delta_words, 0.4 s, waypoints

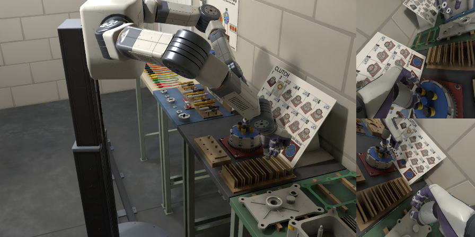R 291 724 1112, 0 100 0, 72 0 69, 10, tips 15 34 124, 23 59 125, 6 59 126, -10 40 66, -21 39 59. L 282 768 1414, 0 100 2, -88 -1 48, 3, tips 12 -32 124, 24 -57 125, 6 -43 66, -9 -40 59, -22 -40 53. Base. Camera 1746, -1 46 89, 100 2 0

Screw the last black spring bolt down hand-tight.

R right 0t501500500r500500500l501500499 L right 0 ccw 47 tipright 1 open 9t502504501i493491500m500500507r500500503l500500503 B500500500
